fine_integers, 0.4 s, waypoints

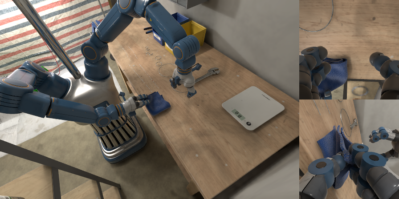R 398 274 63, -2 98 -22, 33 22 92, 0, tips 0 -11 117, 17 8 120, -15 9 120. L 474 450 113, 0 0 -100, 99 11 0, 63, tips 0 43 116, 15 -42 117, -15 -42 117. Camera 825 170 642, -58 18 -80, 47 87 -14
39773,27361,6319,-3604,-22638,-18019,0,0,-1091,11720,1724,791,11957,-1466,877,11990,47415,44977,11309,-20990,-23344,65,6279,0,4348,11596,1539,-4185,11739,-1472,-4197,11737

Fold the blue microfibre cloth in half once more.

41328,27448,8107,-6939,-20890,-16867,0,0,601,10548,1564,-340,11331,-1516,-372,11314,47411,44970,11321,-20990,-23345,61,6305,0,4356,11590,1539,-4156,11745,-1472,-4209,11730
